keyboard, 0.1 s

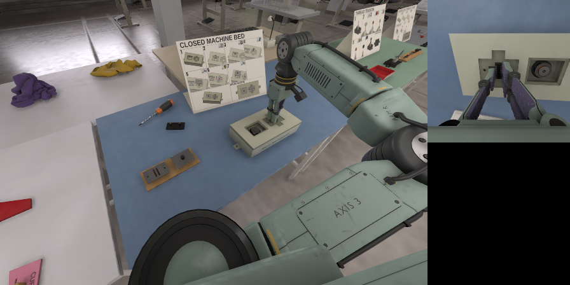R 242 410 476, 8 100 0, -84 7 -53, 13. Base. Head -13 51. Camera 492, 0 77 63, 100 0 0

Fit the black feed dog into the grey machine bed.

> f1 j1 x6
